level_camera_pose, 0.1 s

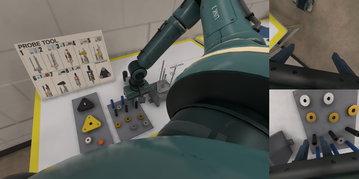R 10 514 366, 0 100 0, -91 0 -42, 32. L -431 385 -155, 0 100 0, -48 1 -88, 110. Base. Head -45 49. Camera 1367, 0 75 66, 100 0 0
R502629341500600500409500458032 L392596211500600500452501412110 B500500500 E500500

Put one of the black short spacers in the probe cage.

R502628341500600500409500458000
